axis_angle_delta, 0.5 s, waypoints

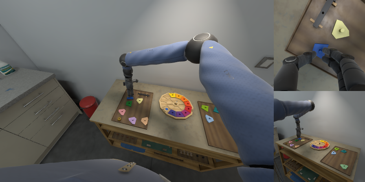R 687 310 58, 0 -1 -100, -81 -58 1, 17, tips 0 -20 177, 15 19 178, -15 19 178. Base. Camera 134 29 708, 66 25 -70, 35 -94 0

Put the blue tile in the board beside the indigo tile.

position: 0.0 0.0 -2.3; rotation: 0.39 -0.32 -0.86 0.5; gripper: 1.7; thumb: 0.0 0.0 0.0; index: 0.0 -0.1 0.0; middle: 0.0 0.0 0.0
base: 0.0 0.0 0.0
